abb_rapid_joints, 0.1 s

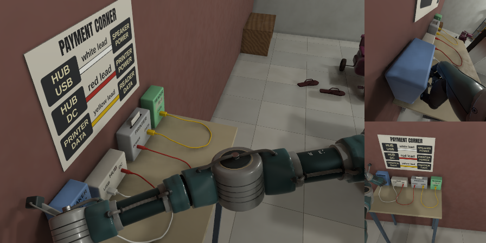R joints 78 -23 -86 22 38 -96 139, 683 95 34, 33 2 -94, 5 -100 0, 3, tips 15 34 107, 18 58 109, 6 45 62, -10 43 56, -22 42 51. Torso joints 679. Base. Camera 286 395 702, 34 -72 -61, -90 -43 0
MoveAbsJ [77.9,-23.0,-85.6,21.5,38.4,-96.3,138.8], vmax, fine, tool0;
g_MoveTo 2.9;
Set_thumb [15.2,33.6,106.5];
Set_index [18.2,57.8,108.9];
Set_middle [6.4,45.2,62.4];
Set_ring [-9.7,42.9,55.5];
Set_little [-22.3,42.3,50.9];
Set_torso [679.1];
Set_base [0.0,0.0,0.0];

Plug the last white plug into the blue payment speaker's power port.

MoveAbsJ [77.7,-20.9,-85.6,25.7,38.3,-97.4,139.3], vmax, fine, tool0;
g_MoveTo 0.0;
Set_thumb [20.4,53.4,94.6];
Set_index [23.5,36.6,92.7];
Set_middle [6.4,45.1,61.7];
Set_ring [-10.3,43.3,54.8];
Set_little [-21.6,41.9,50.3];
Set_base [0.1,0.0,0.0];
